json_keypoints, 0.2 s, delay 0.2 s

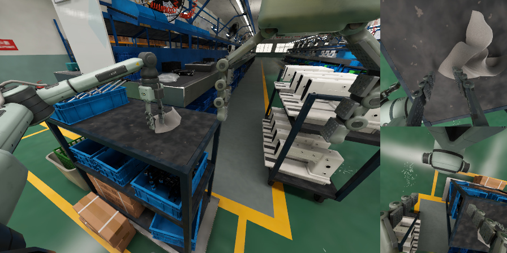R 333 6 1086, 0 0 -100, 0 100 0, 116. L 529 383 907, 0 0 -100, 100 -10 0, 46. Camera 150 39 1176, 78 37 -51, 43 -90 0
{"right": {"points": [333.3, 5.6, 1205.6, 333.4, -62.4, 1085.6, 333.4, 73.6, 1085.6]}, "left": {"points": [529.5, 382.6, 1027.1, 562.2, 379.3, 907.0, 496.0, 385.8, 907.2]}}

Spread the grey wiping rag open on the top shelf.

{"right": {"points": [333.3, 5.4, 1205.1, 333.2, -62.6, 1085.1, 333.3, 73.4, 1085.1]}, "left": {"points": [529.7, 382.6, 1005.0, 561.0, 379.8, 884.9, 497.8, 385.4, 885.1]}}
